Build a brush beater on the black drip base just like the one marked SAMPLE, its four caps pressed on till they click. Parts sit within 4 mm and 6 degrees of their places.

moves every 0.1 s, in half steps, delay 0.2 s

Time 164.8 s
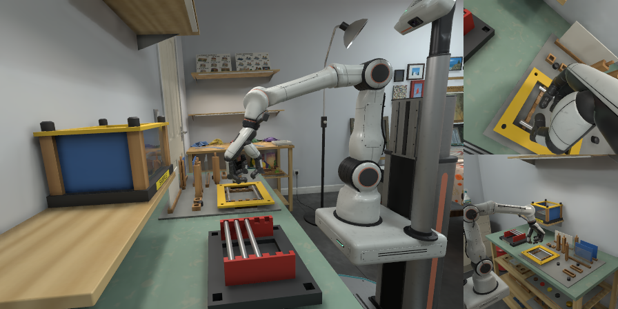C511 R515572457538592502408538497002t524550654i525584657m509562605r486557594l470556585e624480465

R516548549503500492500
R514542531504500496500
R513534519502500498500
R509522509502500498500
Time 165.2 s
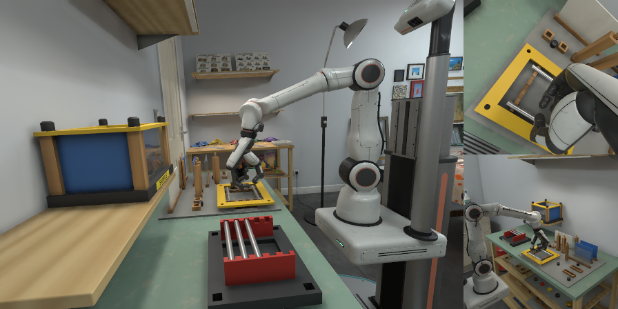C511 R518582468545589503411545498002t524550654i525584657m509562605r486557594l470556585e619479465

R504508504
hold
hold
hold
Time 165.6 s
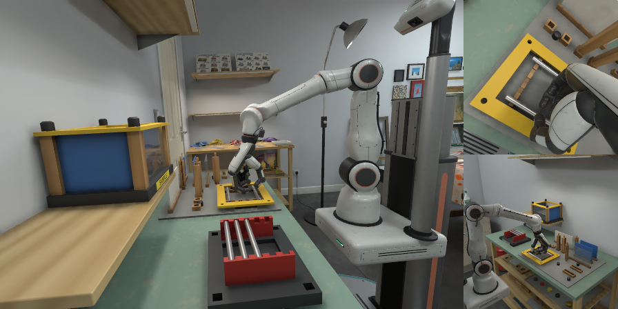C511 R519585469546589504411546498002t524550654i525584657m509562605r486557594l470556585e618479465

hold
R500500500
hold
R502500500
R502500500
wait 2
R502502500
R504504500
R504504500
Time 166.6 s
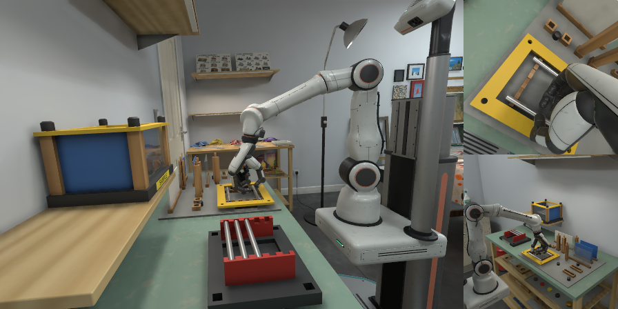C511 R519586469546589504411546498002t524550654i525584657m509562605r486557594l470556585e618479465

R504504502
R504504502500500502500
R504504500
R504506500
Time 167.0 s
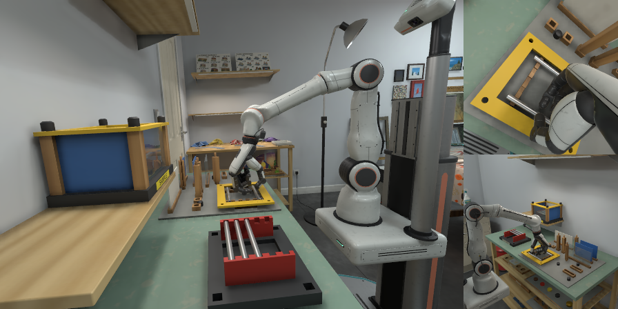C511 R520587469545589504411546498002t524550654i525584657m509562605r486557594l470556585e619479465

R504506502
R504506502
R504504500
R504504500
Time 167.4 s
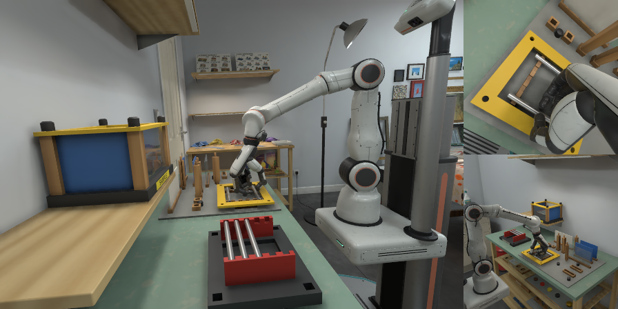C511 R520588469545589504411545498002t524550654i525584657m509562605r486557594l470556585e619479465

R504504502
hold
R500498500
hold
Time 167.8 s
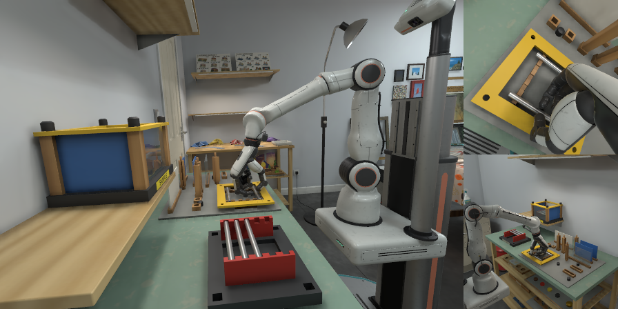C511 R521589469545589504411545498002t524550654i525584656m509562605r486557594l470556585e619479465

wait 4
R502500502
R502502502t500503499i500497499m500500498r500500498l501500498
R502502502t500502500i500498500m500500501r499500500l501500500
R502502502i500499500m500500501r499500500
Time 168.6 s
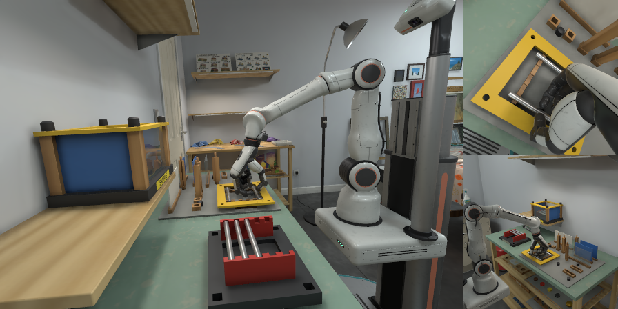C511 R521589469545589504411545498002t524550654i525584656m509562605r486557594l470556585e619479465

Rt501503499i501497499m500500497r500501497l500500498
R502502502t501504499i501496498m500499495r501500496l501500496
Rm500500495r500500496
Rt499498502i499501501m500500503r500500503l500500503
Rm500501505
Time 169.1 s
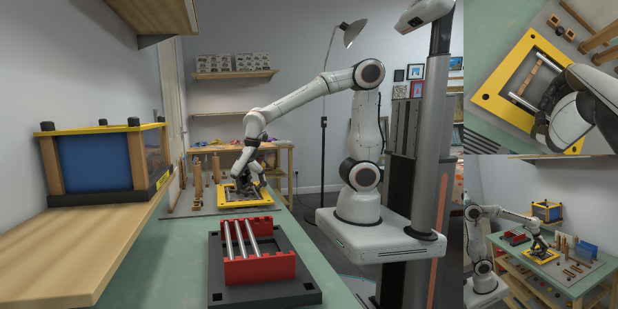C511 R521589469545589504411545498000t525553653i526581656m509561600r486557589l471556581e619479465

Rt500501500i500498500m500501503r500500502l500500501
Rt501504498i501495498m500500496r500500496l500500496
Rl501501496
Rm500500495r500500496l501501496
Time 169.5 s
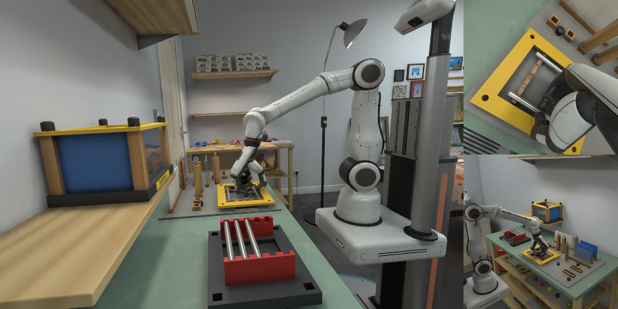C511 R521589469545589504411545498000t525553654i526581656m509562603r486557591l470556582e619479465

Rm500500496r500500496l501501497
Rt500504499m500500496r500501496l500501497
Rm500500496r500501496l500501497
Rm500500496r500501496l500501497
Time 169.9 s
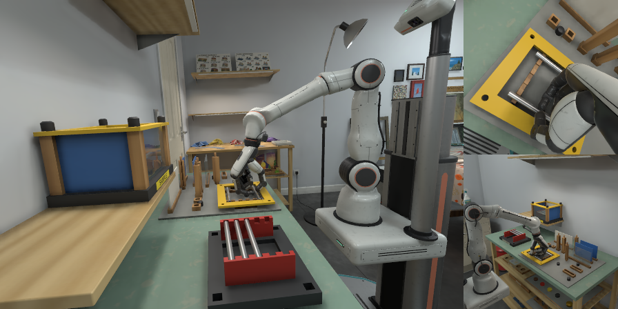C511 R521589470545589504411545498000t525553654i526581656m509561596r486558586l470557578e619479465

Rm500500496r500501496l500501497
Rm500501496l500501497
Rr499502498l500501498
Rm500502498r499502498
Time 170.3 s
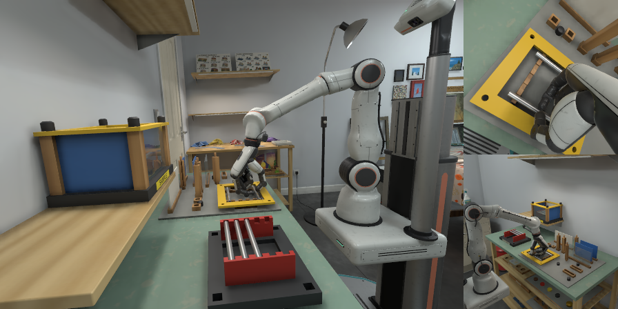C511 R521589469545589504411545498000t525553654i526581656m509562592r486559582l470558574e619479465

hold
R502498500
R502496500
R502494500
R502490500
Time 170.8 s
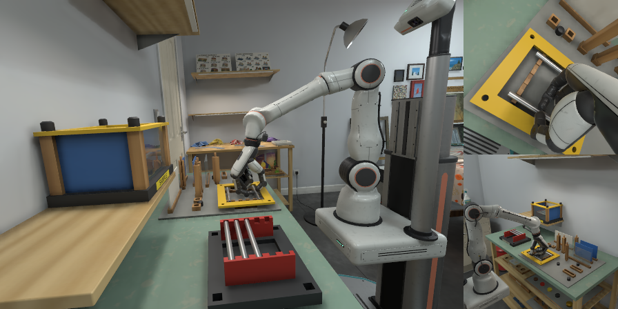C511 R521589469545589504411545498000t525553654i526581656m509564589r486560580l469559572e619480465

R500486500
R500486502
R500486502
R500486500t501505498i501495498r500501499
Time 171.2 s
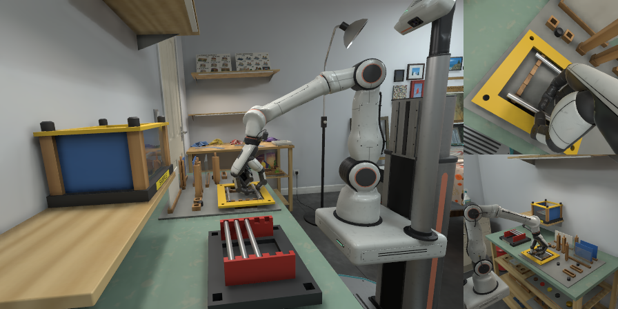C511 R521587469545589504411545498000t524553654i526581656m509564589r486560580l469559572e620480465

R500490500
hold
hold
R500486498
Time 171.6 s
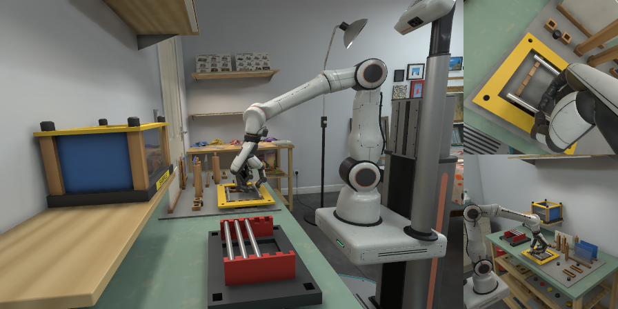C511 R521585470545589504411545498000t525553655i526580656m509564589r486561579l469559572e621480465

R498470494498500504500
R493454486499500508500
R490446479499500510500
R489444463499498514500
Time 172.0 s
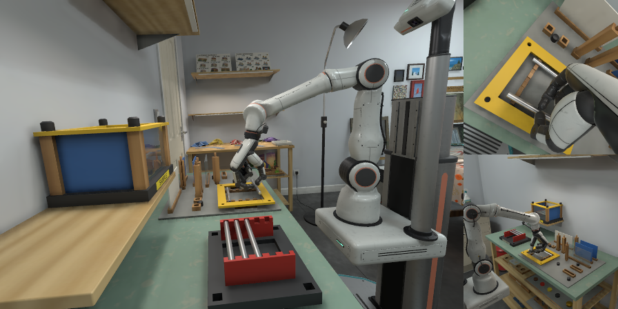C511 R520580468542591503409542498000t525553655i526580656m509564589r486561579l469559572e624480464

R490450447499498516500
R489456437499500516500
R491464432499500514500
R493470428497500512500
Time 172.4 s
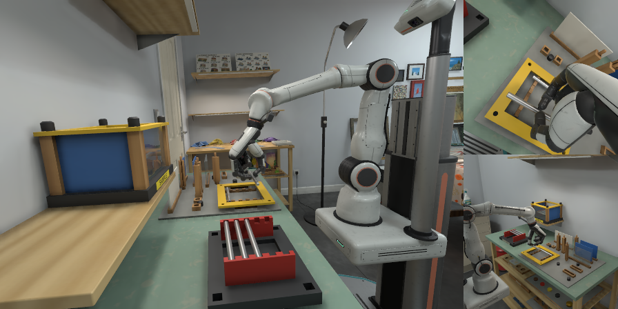C511 R517569457531595504405532497000t525553655i526580656m509564589r486561579l469559572e632480464

R495474426497500514500
R496478424497500514500
R496482422497500514500
R496488422497500516500
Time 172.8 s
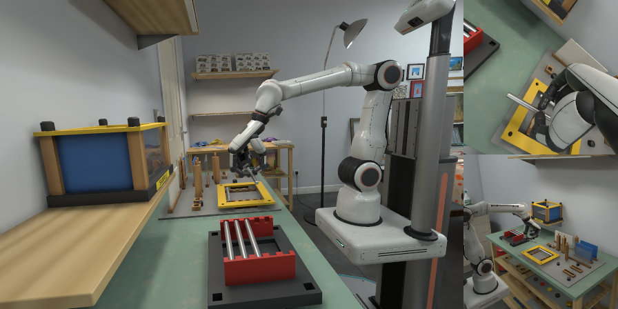C511 R515563441521598504402522497000t525553655i526580656m509564589r486561579l469559572e636481468

R498492424495498518500
R498496422496498520500
R496500422496500520500
R498502422496500520500
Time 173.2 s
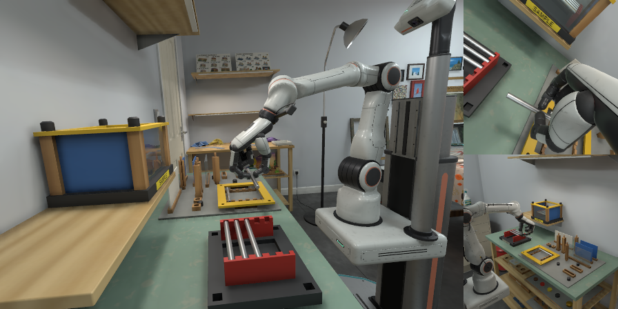C511 R513561424508600503400508496000t525553655i526580656m509564589r486561579l469559572e638482472

R498500422496498522500
R500498422498498522500
R500500422497498520500
R502502422497500516500
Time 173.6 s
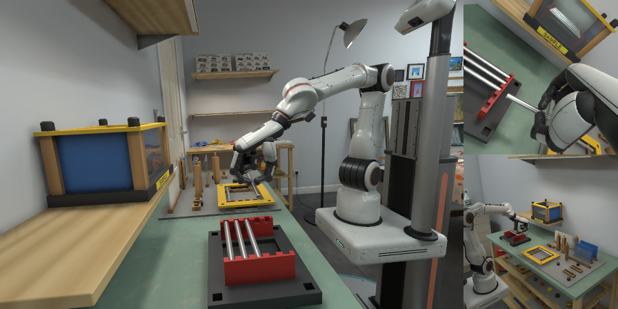C511 R511561406492600502400492496000t525553655i526580656m509564589r486561579l469559572e635482476

R504502423497500512500
R504506423497498510500
R504512423497498508500
R504518423496500506500
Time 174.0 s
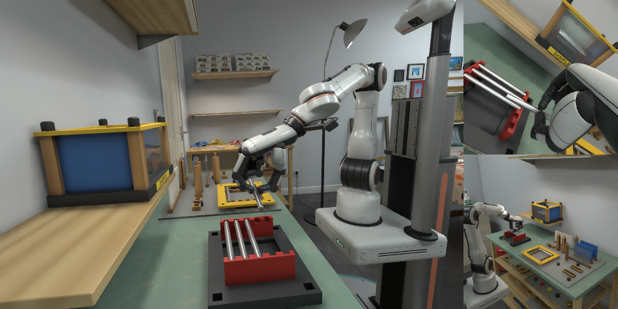C511 R511561388482598501402482495000t525553655i526580656m509564589r486561579l469559572e627480474

R503520428498500506500
R504520440
R504516452498498502500
R503512464
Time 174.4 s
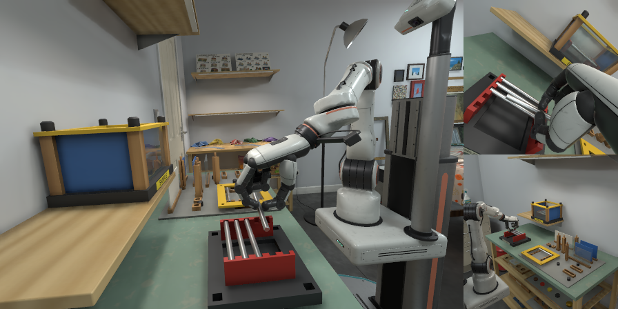C511 R511565374478598501403478496000t525553655i526580656m509564589r486561579l469559572e621480467

R502508474
R501504488498500500500
hold
hold
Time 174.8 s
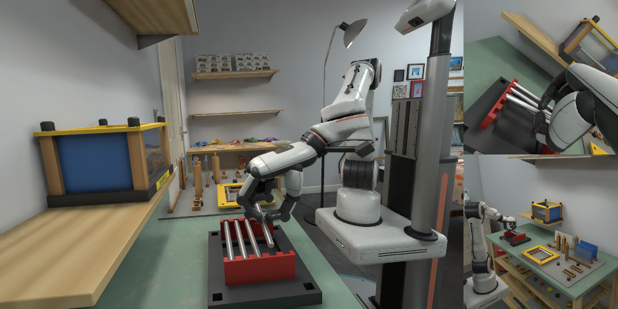C511 R512568366477597500403477495000t525553655i526580656m509564589r486561579l469559572e616480461

hold
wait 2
R500498504
hold
hold
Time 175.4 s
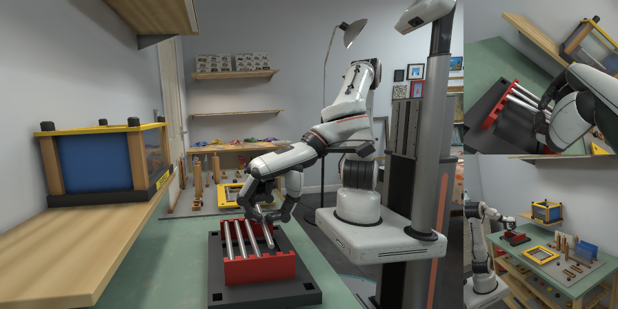C511 R512568366477597499403477495000t525553655i526580656m509564589r486561579l469559572e616480461

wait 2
R502502502500496500500
R502504502500494500500
R502506504
R502504504498498500500
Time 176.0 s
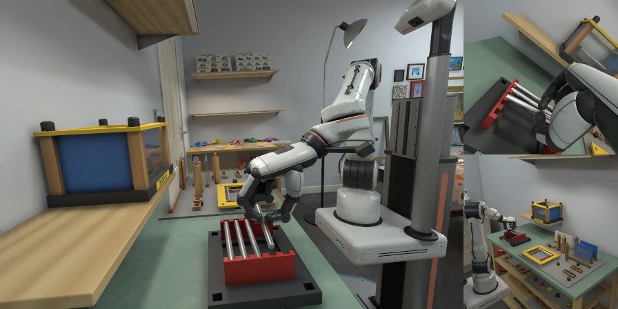C511 R512568366477597499403477493000t525553655i526580656m509564589r486561579l469559572e616480461

R502504502
R500506502
R500508502
R500506504t501506497i500496499
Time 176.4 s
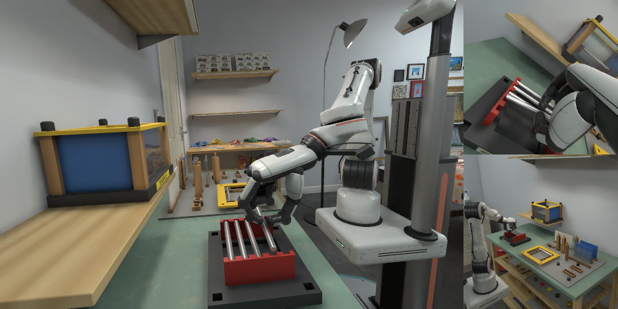C511 R512570366477597498403477492000t525553655i526580656m509564589r486561579l469559572e616480461

R500504504
R500504502
hold
hold
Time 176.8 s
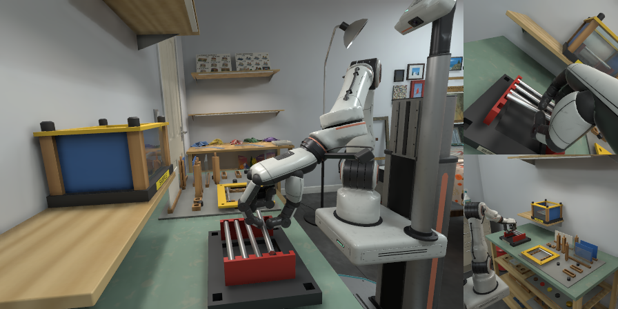C511 R512571366477597498403477492000t525554654i526581657m509564589r486561579l469559572e616480461

hold
R502498502500498500500
R502498504
R502498504500496500500
hold
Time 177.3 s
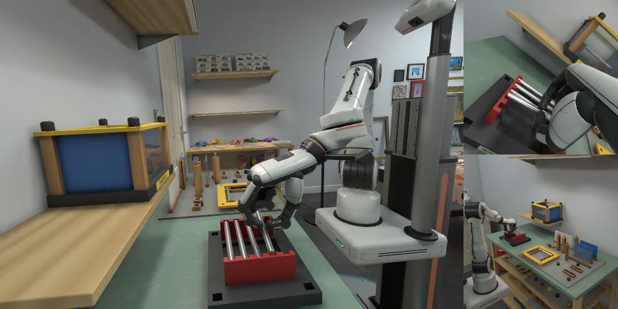C511 R512572366477597498403477491000t525554654i526581658m509564589r486561579l469559572e616480461

R502498502500498500500
R502500502
R500502502
R500502502
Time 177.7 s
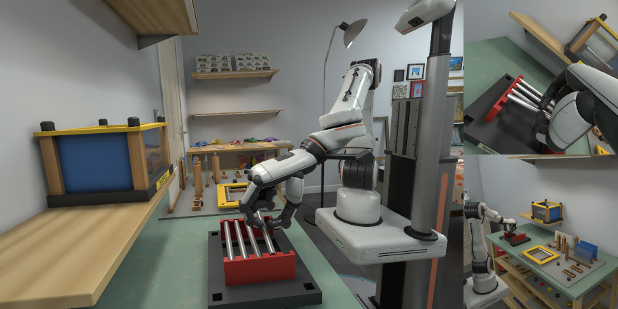C511 R513572366477597498403477490000t525554654i526581658m509564589r486561579l469559572e617480462

R500504502t500504498i501495497
hold
R500502502
hold
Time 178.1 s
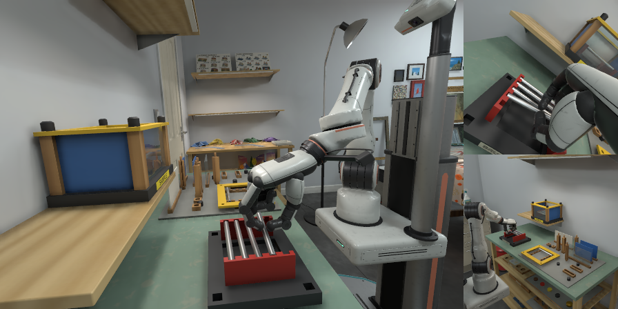C511 R513573366477597498403477490000t525554654i526581657m509564589r486561579l469559572e616480461

hold
hold
hold
R500500504
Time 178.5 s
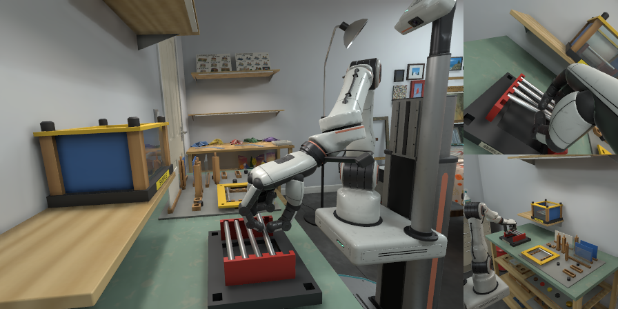C511 R513573366477597498403477490000t525554654i526581657m509564589r486561579l469559572e616480461

R500502504
R500504502500502500500
R500504502
R500504502500502500500
hold
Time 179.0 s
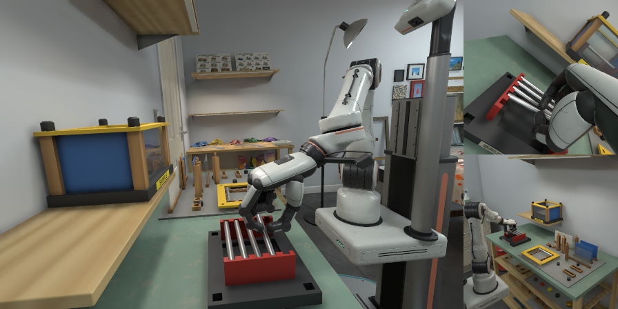C511 R513574366477597498403477490000t525554654i526581657m509564589r486561579l469559572e616480461

R500502502500502500500
R500504502
R500504502
R502502502500502500500
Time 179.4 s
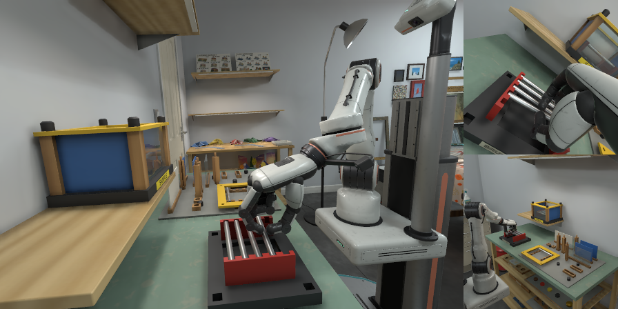C511 R512575366477597499403477492000t525554654i526581657m509564589r486561579l469559572e615480460

R502502502
R500502502
hold
hold
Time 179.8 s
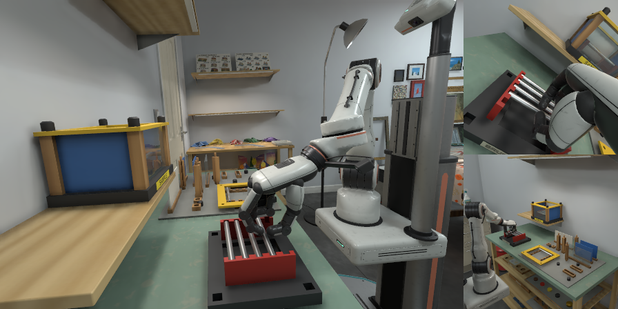C511 R512576366477597499403477493000t525554654i526581657m509564589r486561579l469559572e615480459

hold
Rt500503499i500497499
R502500502t499500500i500499500
Rt500499500i500501500
Rt500498500i500502500
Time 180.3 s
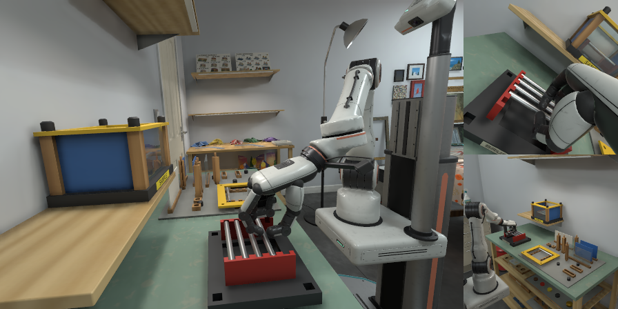C511 R512576366477597499403477493000t524553654i526580657m509564589r486561579l469559572e615480459

Rt501497500i500503500
Rt500497500m500499506r500498505l501498504
Ri500502499m500499508l500498504
Rm500500508r500496506l501498508
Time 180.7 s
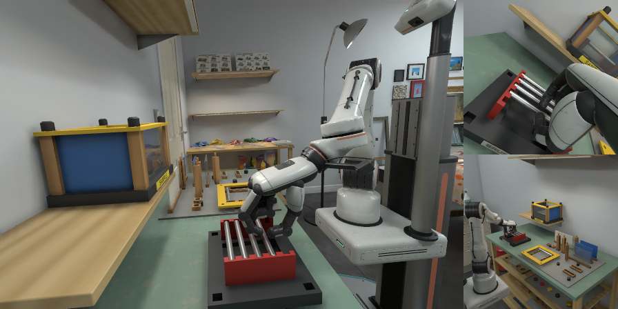C511 R513576366477597499403477493001t525550654i526583657m509563591r486560581l469559573e615480459

Rm499500508r500498507l501498506
Rm500500503r500499506l500500504
Rm500500503r500501505l500500503
Rm500500503r500500503
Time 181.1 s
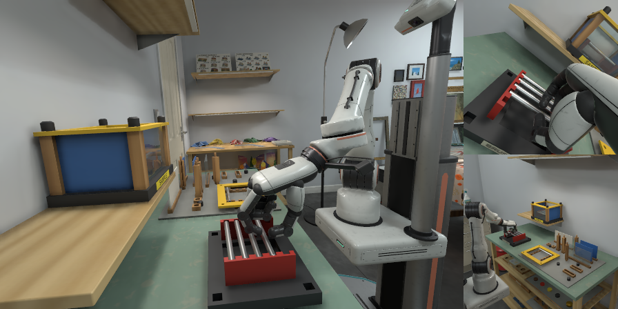C511 R513576366477597499403477493003t524549654i526585656m509563601r486557590l470556581e615480459

Rr500500503l501500502
R502490502m500500503l501499501
R506476504m500499502
R509460507500502498500
